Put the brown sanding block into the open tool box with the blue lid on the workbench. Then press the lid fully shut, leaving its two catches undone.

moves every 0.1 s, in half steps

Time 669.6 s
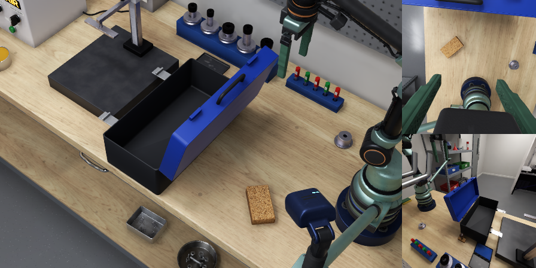C551 R556736491499600501561500579080

hold
R498514499500504500500
R497536498500508500500
R493560493500514500500
R489580488500520500500
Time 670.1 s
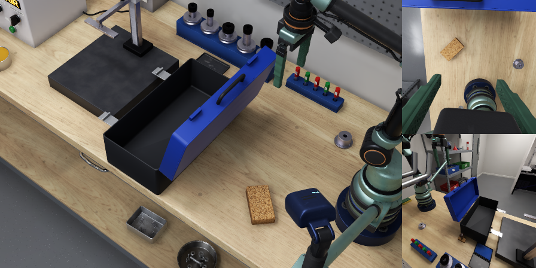C551 R555746490499600501567500574080

R488594485500526500500
R489602488500528500500
R491606489500528500500
R491606489500528500500
R489606488500528500500
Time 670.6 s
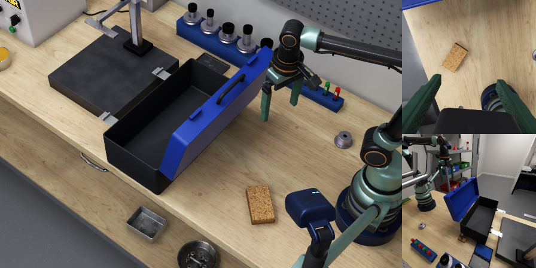C551 R552774487500600501584500554080

R489608488500526500500
R489608488500526500500
R488604485502528501500
R487604487501526503500
R489606491502524501500
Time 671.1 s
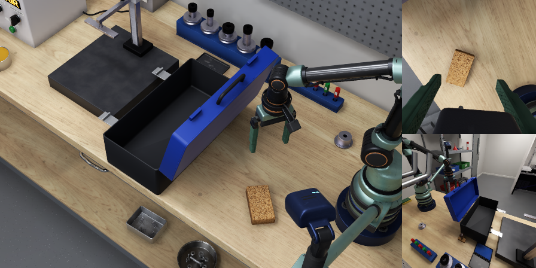C551 R549800484500600501594500534080

R491606492500524500500
R491600492500522500500
R492584494502516501500
R493566496501512503500
R497542498
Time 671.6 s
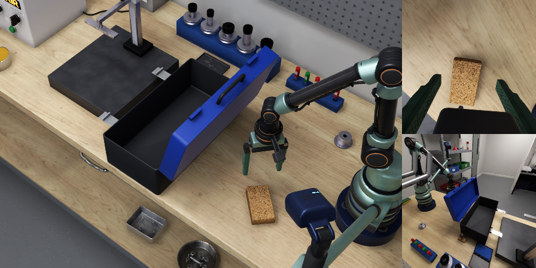C551 R547824482500600501599500517080

R499518497500502500500
R500502500
hold
hold
hold
R499518497500504500500
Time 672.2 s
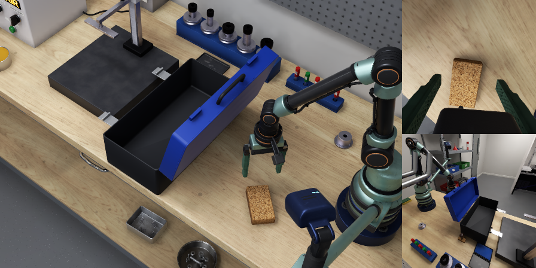C551 R547827482500600501599500516080

R498536496500506500500
R499554494500506500500
R499562494500506500500
R501558496
R501548498
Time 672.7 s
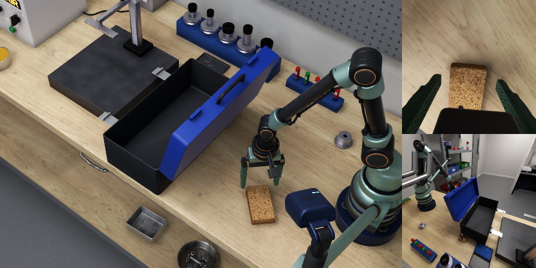C551 R547839480500600501599500511080

R500536500
R500528500
R500516500
hold
hold
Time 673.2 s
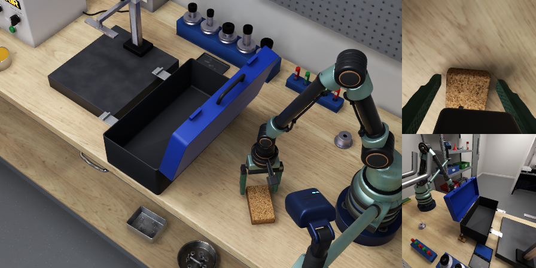C551 R547847480500600501599500511080

R500500500500500500460
R500500500500500500460
R500500500500500500460
R500500500500500500490
R500500500500500500490
R500500500500500500490
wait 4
R500482500
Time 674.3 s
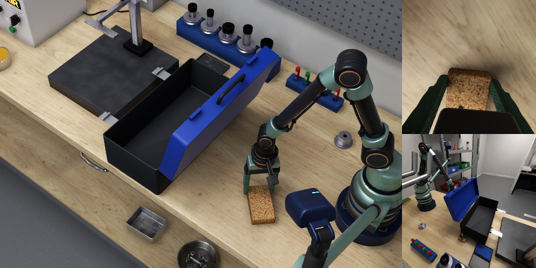C551 R547846480500600501599500511061

R500462500
R501444503
R501432503
R499422504
R498418506500500500500
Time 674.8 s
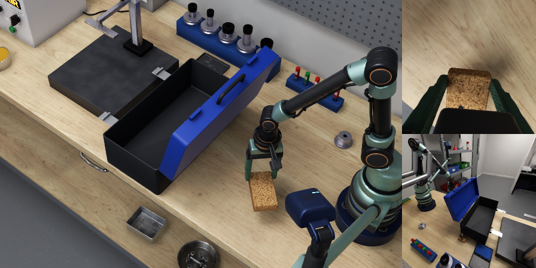C551 R547829481499600501599500511061

R500428507
R501444506
R501468503
hold
hold
hold
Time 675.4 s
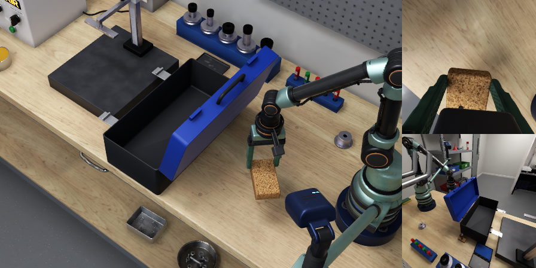C551 R547819482500600501599500511061

R498472503
R498442506
R496418509
R495404511
R496396514500500500500
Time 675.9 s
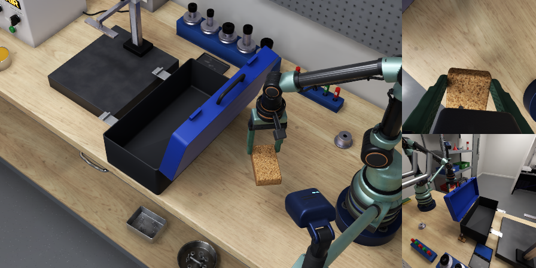C551 R546802484499600501599501511061

R494394516
R493392517500500500500
R490392522
R485394529501500503500
R477398535
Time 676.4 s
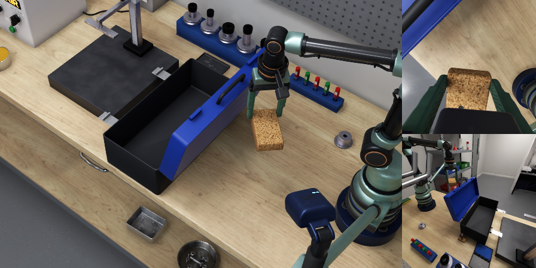C551 R544776489498600502599501511061

R465404544501500503500
R455414552502500504500
R445428560503500507500
R435440567503500507500
R429456577504500508500
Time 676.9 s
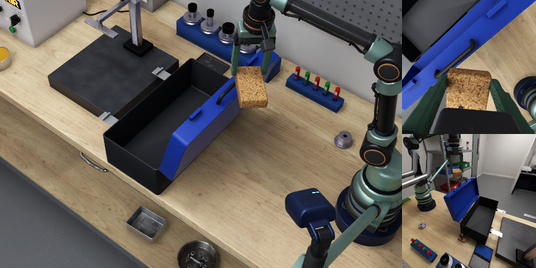C551 R531751504494600504599505511061

R424474584506500509500
R422498585506496509500
R422522585506490509500
R425544580509486508500
R429560573509482508500
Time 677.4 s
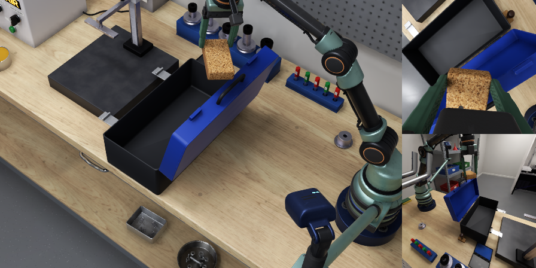C551 R512752525487599508598511517061

R437572566508480506500
R443580560509476504500
R450588553509474504500
R458594549509472504500
R464600543509470501500
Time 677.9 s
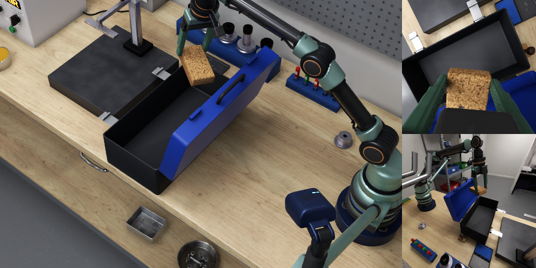C551 R498774540482598512591512539061

R469602539509468501500
R474606535510468499500
R482608531510468499500
R490610525508470498500
R497608519507470497500
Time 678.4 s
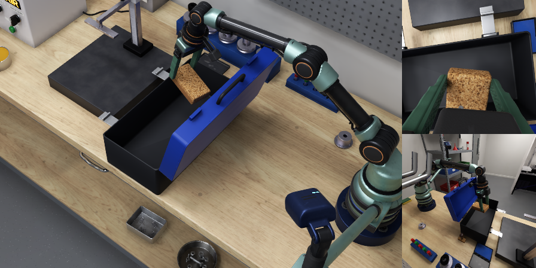C551 R492802549479597515576507565061

R502610511506472494500
R506610506504474493500
R508602503503478495500
R509592501501484496500
R509572501501490496500
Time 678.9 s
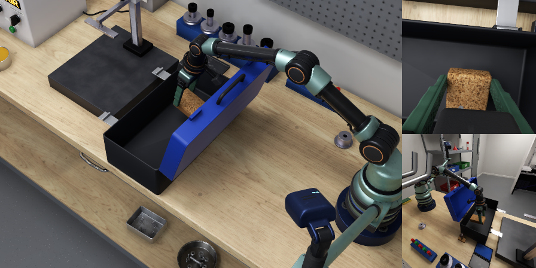C551 R494830550480597513560501580061

R507556500499494497500
R504542498
R502532497
R501516498
R500504500
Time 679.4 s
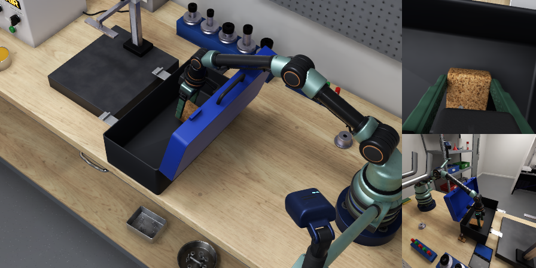C551 R495841550481597513558500581061

hold
hold
R500502500500500500519
hold
hold
hold
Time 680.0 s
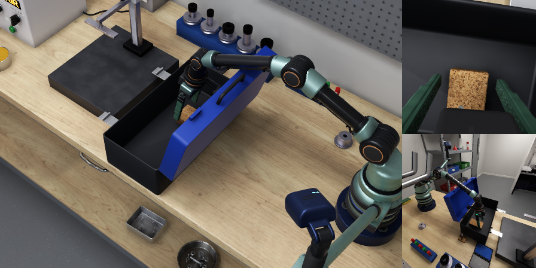C551 R495841550481597513558500581080

hold
hold
R500480500
R501456498500498500500
R501428498501494498500
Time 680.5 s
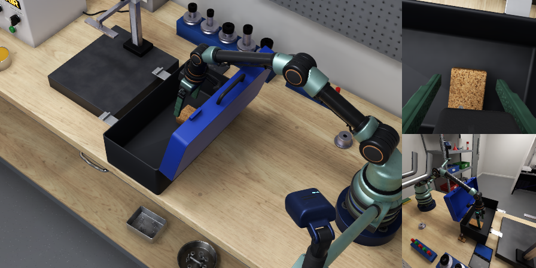C551 R495835550481597513557500582080

R502410497499490497500
R506400492501484496500
R509398487500478493485
R511398483501472491500
R513400480501466491472
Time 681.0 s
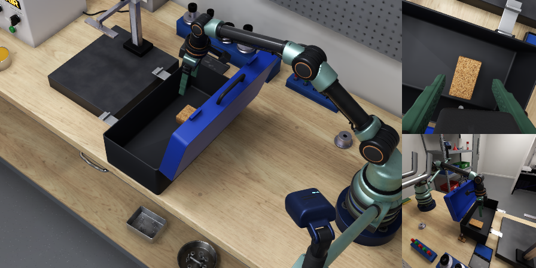C551 R497808547484598510540497592054

R516404477503464492500
R519408475503464495489
R519414472503464495500
R520420470502464494495
R524424468502466494500
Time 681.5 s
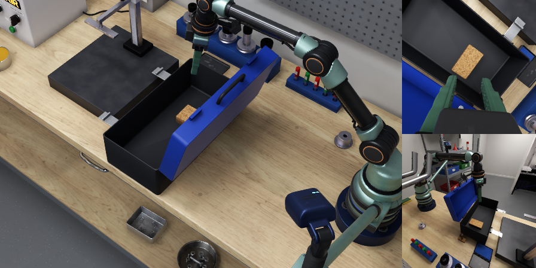C551 R503784540486599508507493600036

R527426467502466494500
R530432467502464494500
R531438465502464494500
R533444462502464494500
R535446459502464494500
